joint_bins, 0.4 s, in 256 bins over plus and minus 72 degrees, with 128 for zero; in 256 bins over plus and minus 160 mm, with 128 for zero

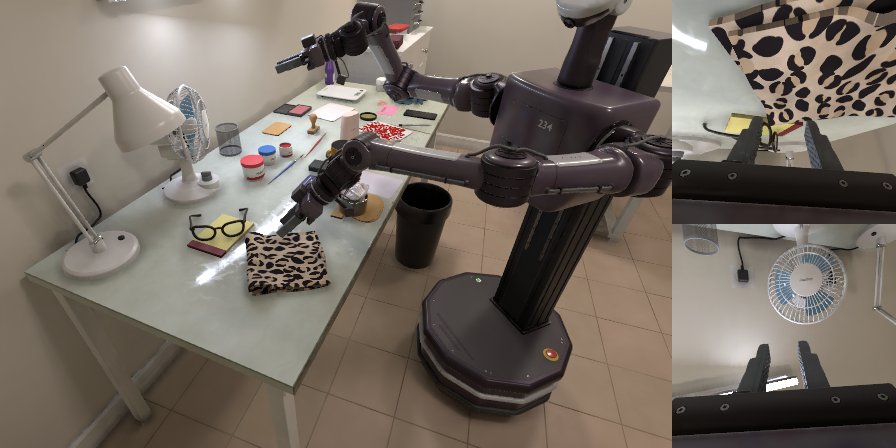R joints 72 65 -26 102 -80 -49 116, 616 -448 355, 87 -35 -34, 37 93 0, 30. L joints 92 -7 -96 48 -50 -22 115, 719 -131 62, 68 -20 -71, 38 92 10, 46. Torso joints 522. Camera 878 604 631, -30 -74 -60, -93 37 1

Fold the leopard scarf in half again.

128 128 128 128 128 128 128 70 127 114 130 113 119 117 138 106 128
